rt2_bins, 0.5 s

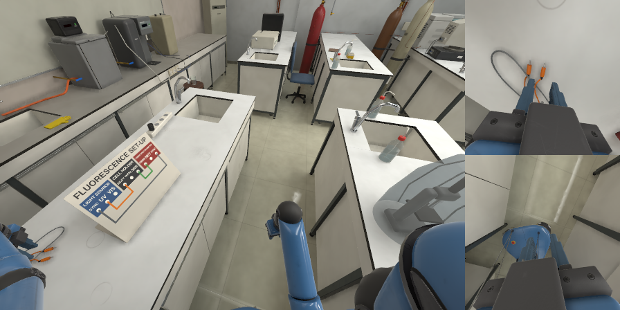R 374 -248 62, 11 -1 -99, 1 -100 1, 31. L 484 677 92, 0 0 -100, -98 -18 0, 32. Base. Head -11 43. Camera 111 -16 801, 71 -14 -69, -20 -98 0

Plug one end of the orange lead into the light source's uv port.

0 128 128 109 128 128 128 172 128 128 109 128 128 128 169 128 128 128 128 128
